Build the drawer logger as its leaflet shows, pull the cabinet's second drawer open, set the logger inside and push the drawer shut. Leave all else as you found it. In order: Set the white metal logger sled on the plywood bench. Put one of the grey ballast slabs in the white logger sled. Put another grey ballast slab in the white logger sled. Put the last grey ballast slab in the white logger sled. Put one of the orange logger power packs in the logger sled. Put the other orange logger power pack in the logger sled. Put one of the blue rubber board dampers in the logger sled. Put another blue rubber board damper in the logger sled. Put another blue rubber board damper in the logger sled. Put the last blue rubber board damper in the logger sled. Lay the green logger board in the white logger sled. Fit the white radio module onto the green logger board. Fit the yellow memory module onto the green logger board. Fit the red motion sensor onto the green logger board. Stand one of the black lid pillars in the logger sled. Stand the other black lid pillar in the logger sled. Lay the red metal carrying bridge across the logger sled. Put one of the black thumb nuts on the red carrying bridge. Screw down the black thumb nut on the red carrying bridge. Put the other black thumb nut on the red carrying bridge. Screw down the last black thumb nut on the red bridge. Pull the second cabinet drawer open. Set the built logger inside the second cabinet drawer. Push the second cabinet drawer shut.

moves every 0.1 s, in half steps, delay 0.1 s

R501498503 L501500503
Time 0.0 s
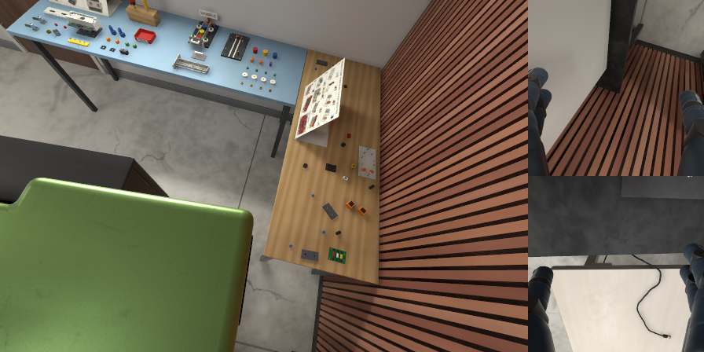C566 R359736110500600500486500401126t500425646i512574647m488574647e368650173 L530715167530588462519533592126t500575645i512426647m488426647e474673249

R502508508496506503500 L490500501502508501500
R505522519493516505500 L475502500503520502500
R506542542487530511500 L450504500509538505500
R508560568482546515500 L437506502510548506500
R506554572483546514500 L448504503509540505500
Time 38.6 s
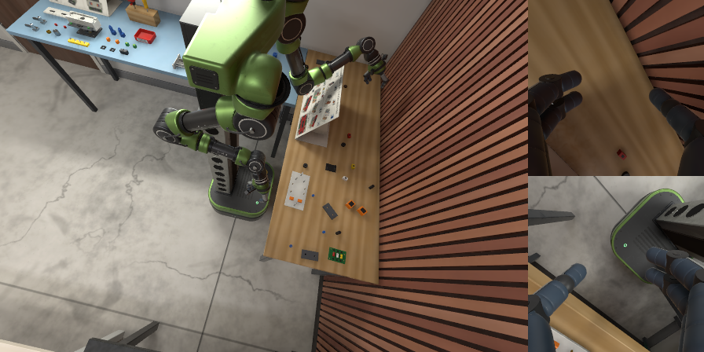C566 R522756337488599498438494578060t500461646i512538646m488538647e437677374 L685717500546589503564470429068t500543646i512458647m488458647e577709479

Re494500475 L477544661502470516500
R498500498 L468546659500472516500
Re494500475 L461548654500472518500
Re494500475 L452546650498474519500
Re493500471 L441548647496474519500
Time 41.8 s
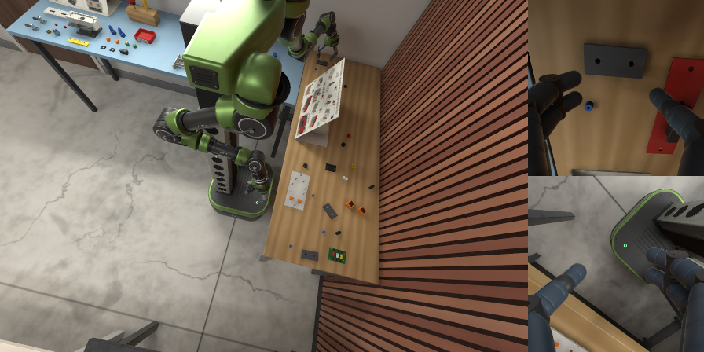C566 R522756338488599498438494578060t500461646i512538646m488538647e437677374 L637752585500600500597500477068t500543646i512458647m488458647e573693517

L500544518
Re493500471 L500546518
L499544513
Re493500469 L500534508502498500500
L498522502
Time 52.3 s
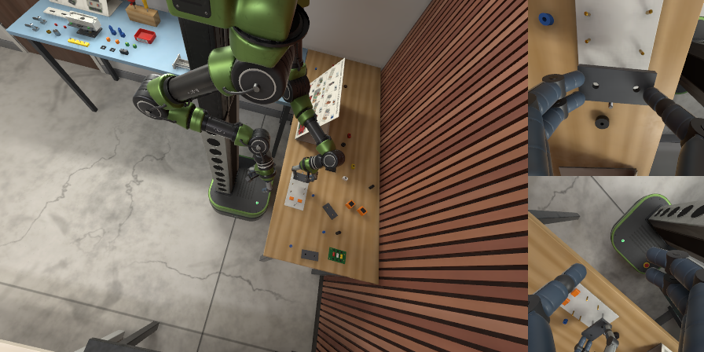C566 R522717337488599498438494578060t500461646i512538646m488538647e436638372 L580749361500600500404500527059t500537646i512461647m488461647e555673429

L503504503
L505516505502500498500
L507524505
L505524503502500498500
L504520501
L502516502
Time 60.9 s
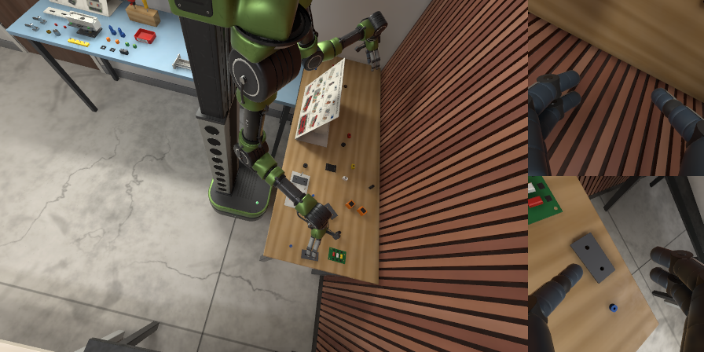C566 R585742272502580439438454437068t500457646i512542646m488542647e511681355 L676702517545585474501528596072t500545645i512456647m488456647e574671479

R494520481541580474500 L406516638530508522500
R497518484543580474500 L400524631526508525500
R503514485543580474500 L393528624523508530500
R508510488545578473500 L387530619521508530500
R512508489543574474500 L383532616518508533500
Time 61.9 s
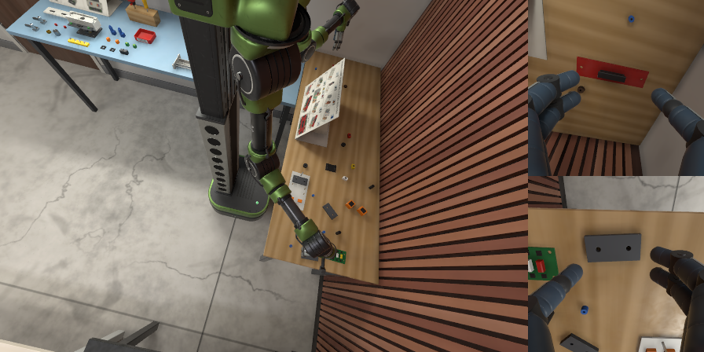C566 R586749268498600497401498514068t500457646i512542646m488542647e521679342 L633713567508600498509501600072t500545645i512456647m488456647e566671491

R498504500502504498500 L458510530
L478504513
R498500500 L491500504500500502500
hold
hold
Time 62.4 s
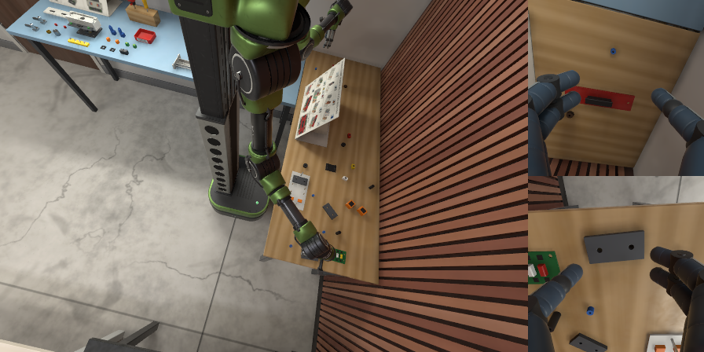C566 R586751268500600500402500518068t500457646i512542646m488542647e521679341 L624716574500600501511499599072t500545645i512456647m488456647e565671493

R498500498
hold
L498498498
R495500497 L497498497
hold
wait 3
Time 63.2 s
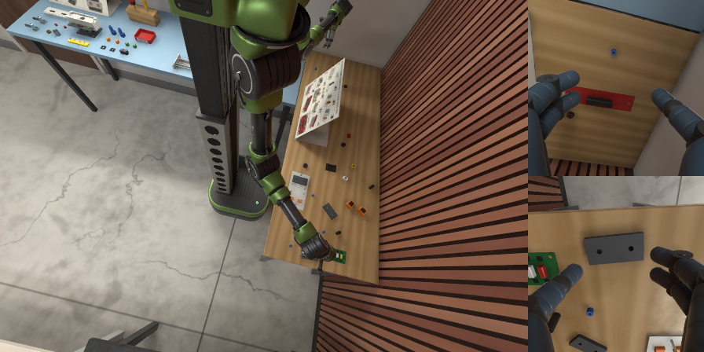C566 R586751267500600500402500518068t500457646i512542646m488542647e521679341 L624716574500600500511500599072t500545645i512456647m488456647e565671492

R500516498
R500532498
R500546498
R500548498502498500500
R500544498
R498534498
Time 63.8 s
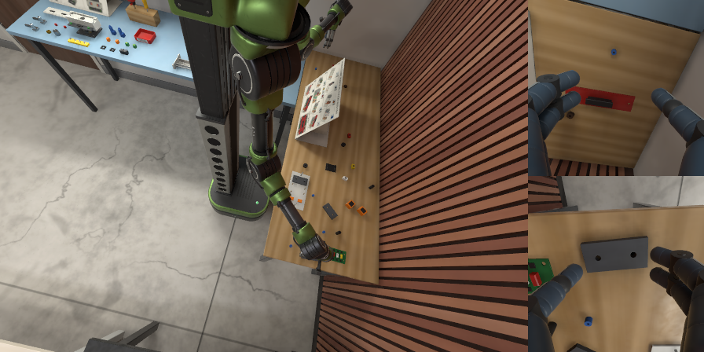C566 R586758267500600500402500518068t500457646i512542646m488542647e523679339 L624716574500600500511500599072t500545645i512456647m488456647e565671492

R498522498
hold
R498504498
Rt500504500i500496500m500496500
Rt500505500i500495500m500495500
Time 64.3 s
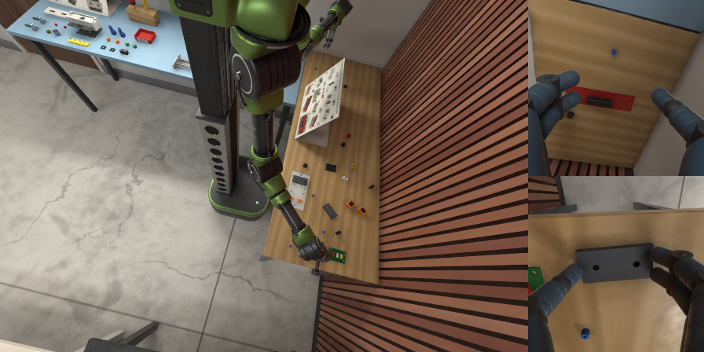C566 R586762267500600501402500517068t500457646i512542646m488542647e523679338 L624716574500600500511500599072t500545645i512456647m488456647e565671492

Rt500505500i500495500m500495500
Rt500505500i500495500m500495500
Rt500505500i500501500m500495500
Rt500501500i500499500m500499500
Rt500508498i500494499m500494499
Rt500515497i500489498m500489498
Rt500519496i500485498m500485498
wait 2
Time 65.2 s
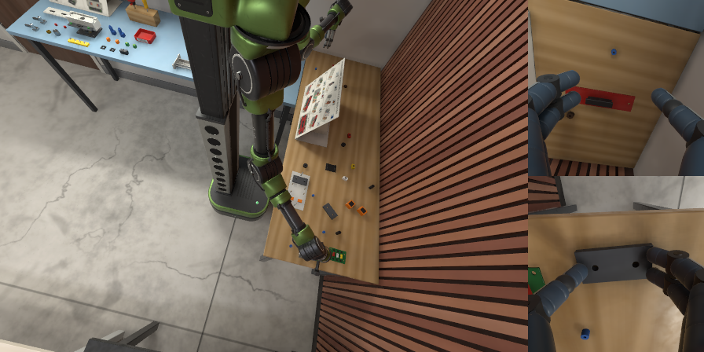C566 R586762267500600501402500517059t500462645i512538647m488538647e523679338 L624716574500600500511500599072t500545645i512456647m488456647e565671492

R496490501
R496478501
R496464501
R498458498
R498466500
R498478498
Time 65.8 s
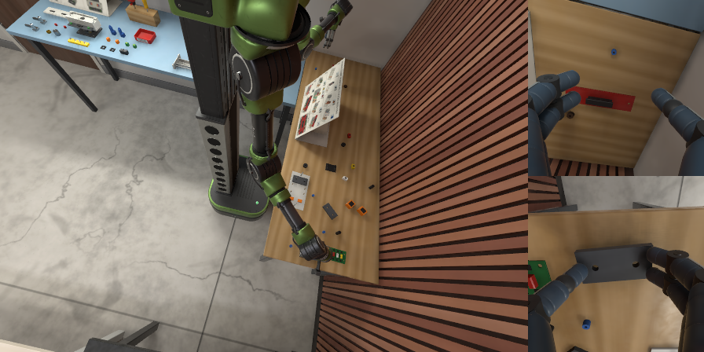C566 R586757267500600500402500517059t500462645i512538647m488538647e522679339 L624716574500600500511500599072t500545645i512456647m488456647e565671492

hold
hold
hold
R498498500493490504500
R497498503485478507500
R492496508474460514500
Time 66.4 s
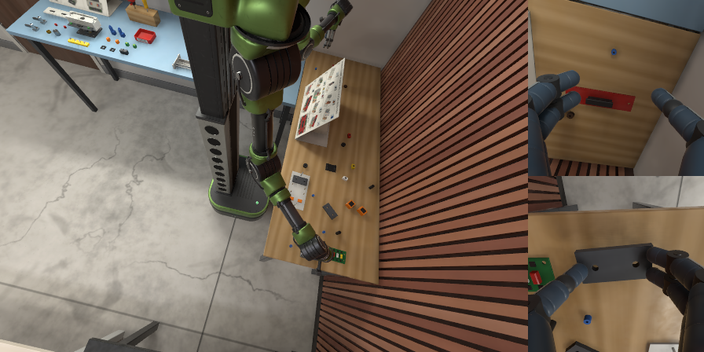C566 R586755267499600499401499515059t500462645i512538647m488538647e522679340 L624716574500600500511500599072t500545645i512456647m488456647e565671492

R488494511467446518500
R489490513462434521500
R492486512458426522500
R496482511456422522500
R501480512456420522500
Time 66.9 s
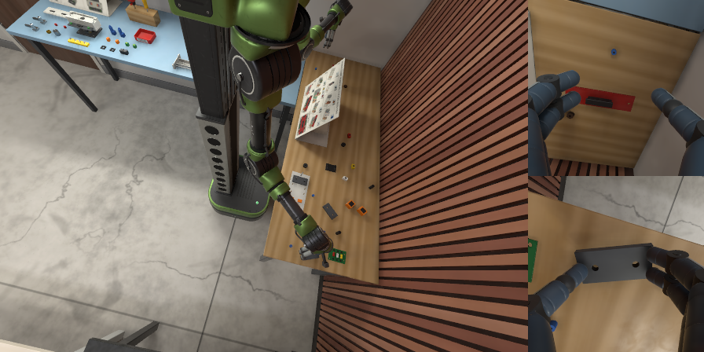C566 R584754268492597476403487481059t500462645i512538647m488538647e519680345 L624716574500600500511500599072t500545645i512456647m488456647e565671492

R505478515458420524500
R510474518458418524500
R515472523460418521500
R520468526460418521500
R523470532462416521500
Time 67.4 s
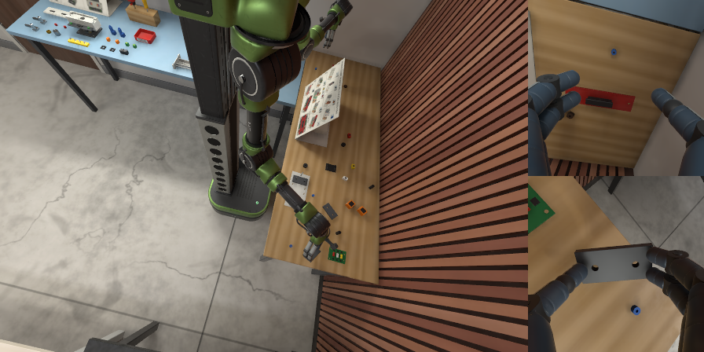C566 R586749271501584445430461440059t500462645i512538647m488538647e514681352 L624716574500600500511500599072t500545645i512456647m488456647e565671492

R527470537462416521500
R528470543464416520500
R529470549464416520500
R531470555464414520500
R530470561466414520500
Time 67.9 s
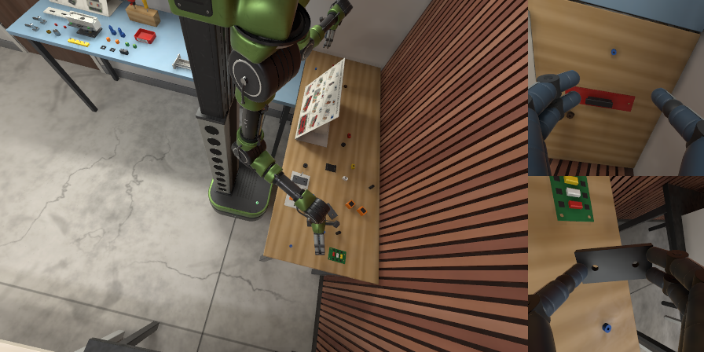C566 R593742279530567432484433427059t500462645i512538647m488538647e506680359 L624716574500600500511500599072t500545645i512456647m488456647e565671492

R527472566467414520500
R524472570467414520500
R519476576468414522500
R518480580470414521500
R513484585470412521500
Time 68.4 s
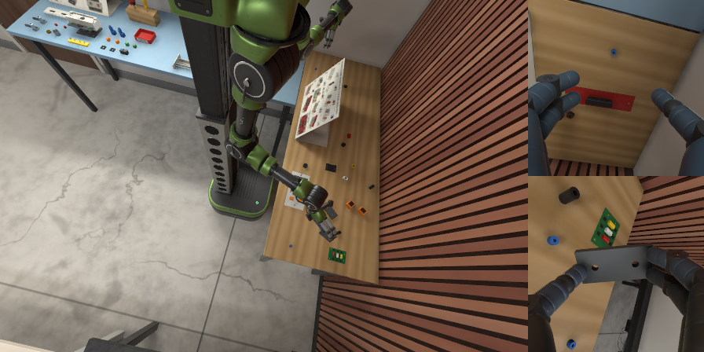C566 R599737294559559445533420450059t500462645i512538647m488538647e499679362 L624716574500600500511500599072t500545645i512456647m488456647e565671492

R509486588470412521500
R502490590470412521500
R495492589472412521500
R487494589472412523500
R483494588472412523500
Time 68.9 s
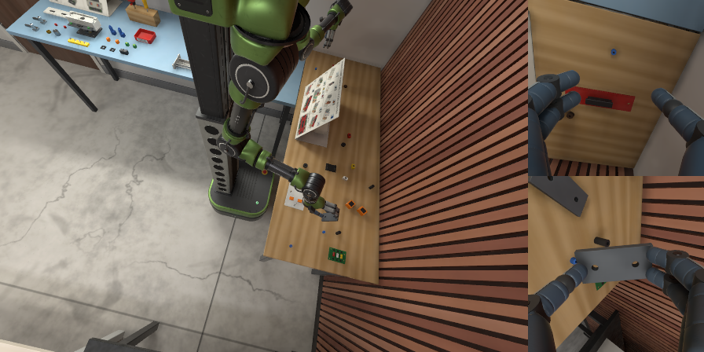C566 R601735310575560471561421492059t500462645i512538647m488538647e493678363 L624716574500600500511500599072t500545645i512456647m488456647e565671492

R478494585472412523500
R473496582472412523500
R468500579474412522500
R464506578474412522500
R459506573474412520500
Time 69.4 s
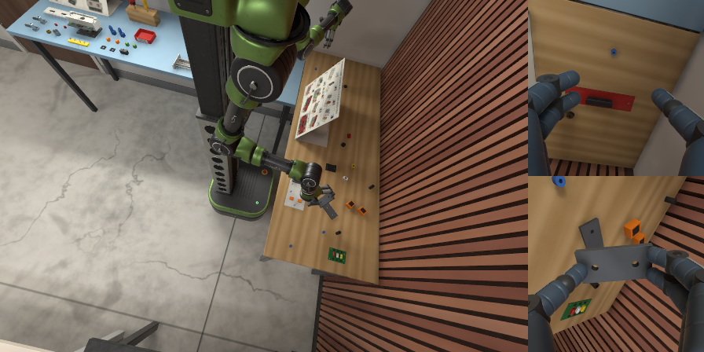C566 R596734330570571508559437550059t500462645i512538647m488538647e486676363 L624716574500600500511500599072t500545645i512456647m488456647e565671492

R452508570472412521500
R449508565472412521500
R448508559472412521500
R446508551472414521500
R448508542471412519500
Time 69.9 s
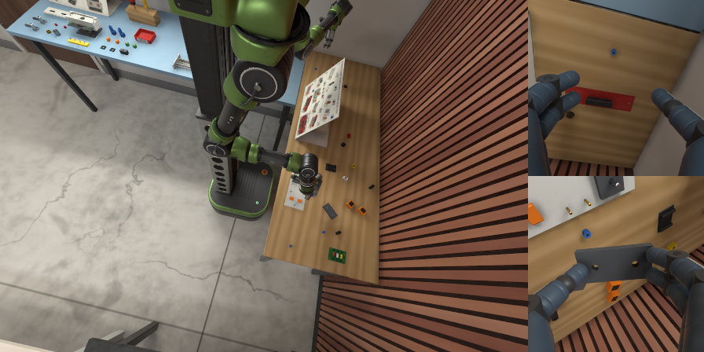C566 R587737345546584529523457587059t500462645i512538647m488538647e480675359 L624716574500600500511500599072t500545645i512456647m488456647e565671492

R453508535471412519500
R457510528471412517500
R462512525471412515500
R468514522470412513500
R478516521469412509500
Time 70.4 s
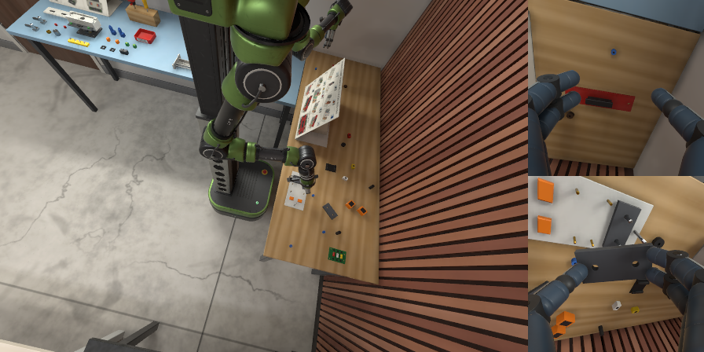C566 R578739351518594530475474593059t500462645i512538647m488538647e478674356 L624716574500600500511500599072t500545645i512456647m488456647e565671492

R486516520469412507500
R497518521470410505500
R508518525471410500500
R519522529474414495500
R526524533476422493500
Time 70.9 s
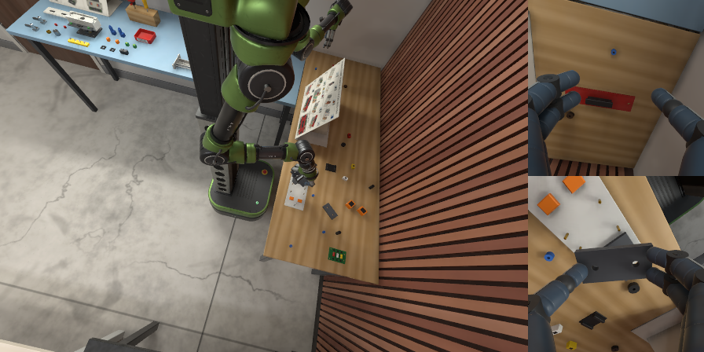C566 R576743356498599512421491561059t500462645i512538647m488538647e479674349 L624716574500600500511500599072t500545645i512456647m488456647e565671492

R525526531482436492500
R520524526488452492500
R512518516495472495500
hold
R500502502500496498500
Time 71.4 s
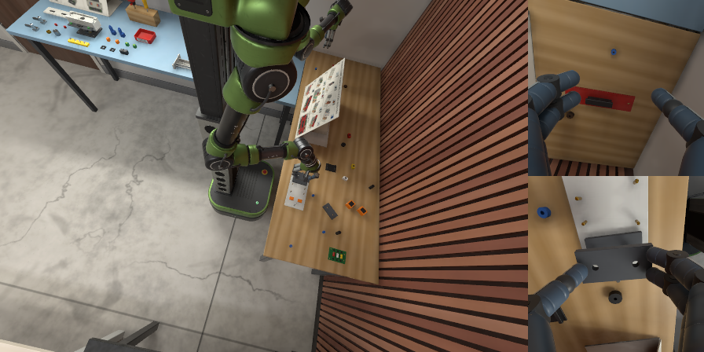C566 R581748361500600500404499528059t500462645i512538647m488538647e482675346 L624716574500600500511500599072t500545645i512456647m488456647e565671492

hold
hold
hold
R495512497502500500500
R495524495504500499500
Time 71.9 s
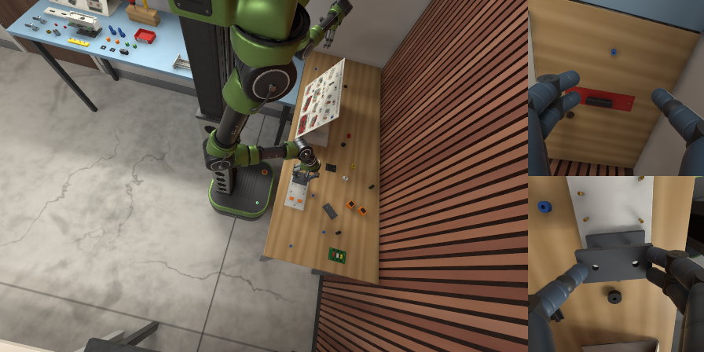C566 R581749361500600500404500527059t500462645i512538647m488538647e482675346 L624716574500600500511500599072t500545645i512456647m488456647e565671492

R494528493
R495524495
R495518497502500500500
R496516499
hold
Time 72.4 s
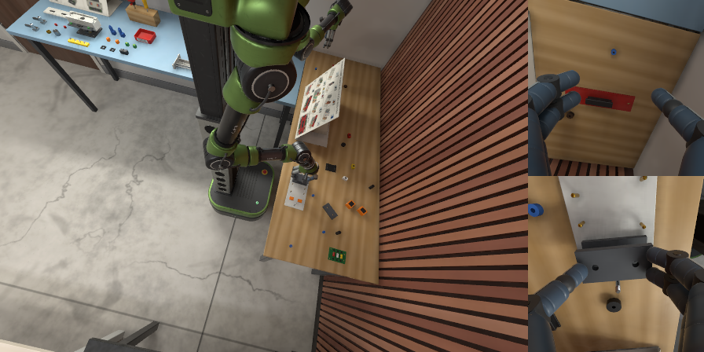C566 R580753361500600502404500527059t500462645i512538647m488538647e482675347 L624716574500600500511500599072t500545645i512456647m488456647e565671492

hold
hold
hold
R498506498
R498514498
R498520498
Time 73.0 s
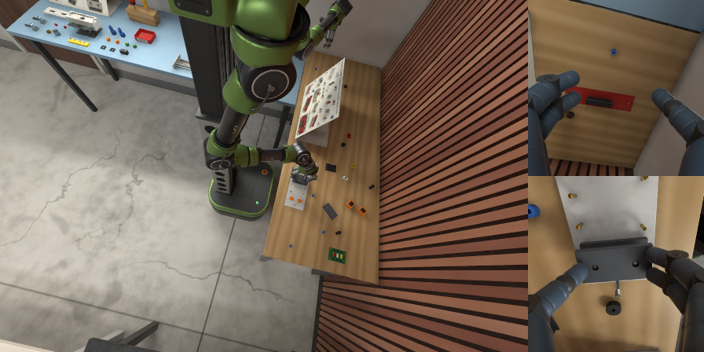C566 R580755361500600502404500527059t500462645i512538647m488538647e482675347 L624716574500600500511500599072t500545645i512456647m488456647e565671492

R498522500
hold
hold
hold
hold
hold
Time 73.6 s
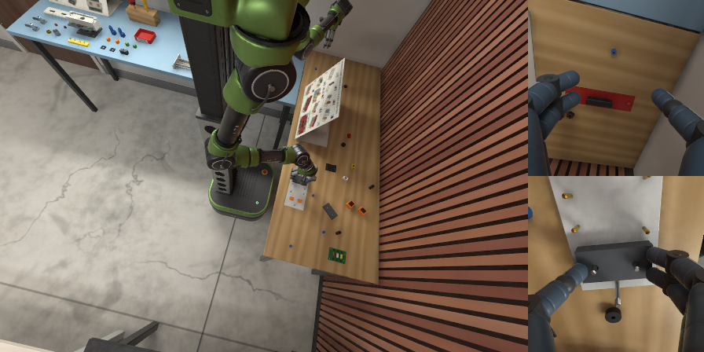C566 R580758361500600502404499527059t500462645i512538647m488538647e483675347 L624716574500600500511500599072t500545645i512456647m488456647e565671492

R498498500
Rt500513497i500490498m500490498
Rt500502499i500498499m500498499
Rt500494500i500504500m500504500
Rt500493501i500505500m500505500
Ri500506500m500506500
Rt500497500i500503500m500503500
Ri500501500
R497498497
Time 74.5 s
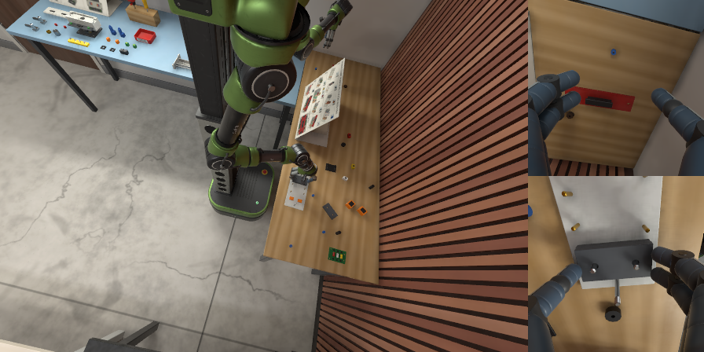C566 R580758361500600502404500527071t500455645i512543647m488543647e483675347 L624716574500600500511500599072t500545645i512456647m488456647e565671492

R497490497
R498480498
R498464498
R498454498
R498452498
R498458498
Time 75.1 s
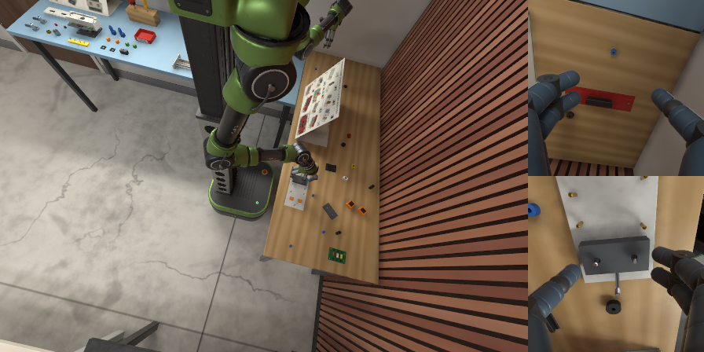C566 R580753361500600502404500527071t500455645i512543647m488543647e482675347 L624716574500600500511500599072t500545645i512456647m488456647e565671492

R498472498
R498484498
hold
hold
hold
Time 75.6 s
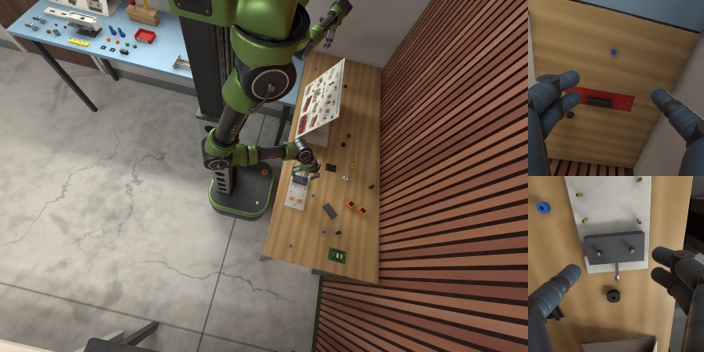C566 R580748361500600502404500527071t500455645i512543647m488543647e480674347 L624716574500600500511500599072t500545645i512456647m488456647e565671492

R511488483500508500500t500501500
R525474466500518500500t500505500i500497500m500497500
R552454441498530500500t500501500i500499500m500500499
R575438422498540500500i500499500m500499500
R588428407498550500500
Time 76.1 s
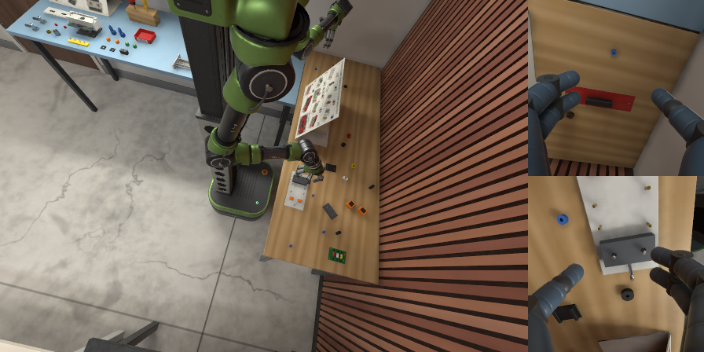C566 R585743355500600502407500537067t500458645i512542647m488542646e483675349 L624716574500600500511500599072t500545645i512456647m488456647e565671492

R591424396498554500500
R592420391496558501500
R594416389496558501500
R593416393496556501500
R588420400498552500500
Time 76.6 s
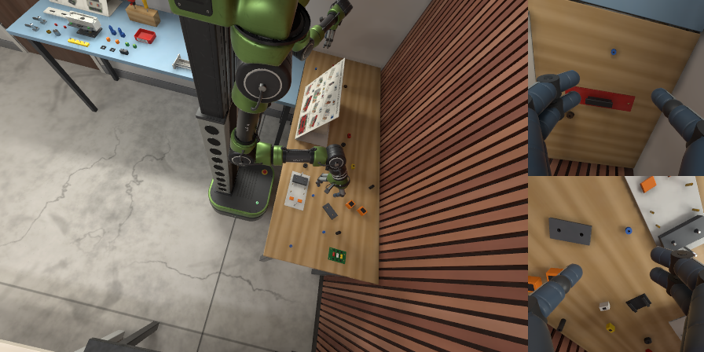C566 R604728335500600501427500569068t500457645i512542647m488542647e503680354 L624716574500600500511500599072t500545645i512456647m488456647e565671492

R572432418498542500500
R552448437498532500500
R529468463
hold
hold
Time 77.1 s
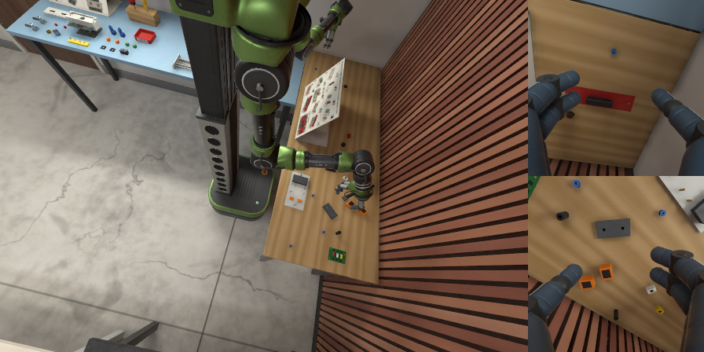C566 R617717321500600500446500584068t500457645i512542647m488542647e524680351 L624716574500600500511500599072t500545645i512456647m488456647e565671492

hold
hold
hold
R498504498 L498500498
R498514498e502516500 L498512498e500516500
R498530498e502532500 L498528498e500532500
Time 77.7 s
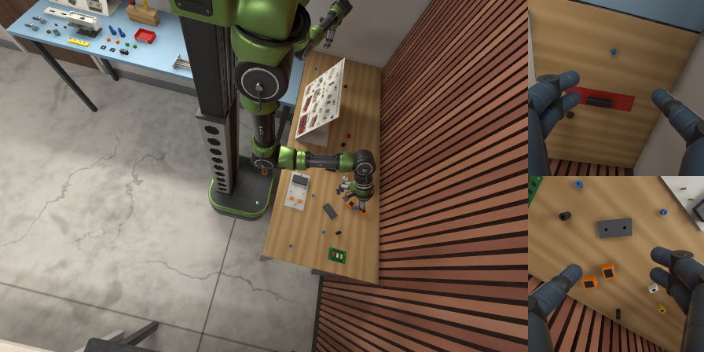C566 R617717321500600500447500585068t500457645i512542647m488542647e525680351 L624716574500600500511500599072t500545645i512456647m488456647e565671492

R498548498e502548500 L498548498e500548500
R498564498e500554500 L498562498e500554500
R498564498e500556500 L498562498e500556500
R498562498e500556500 L498560498e500556500
R498554498e502556500 L498554498e500556500
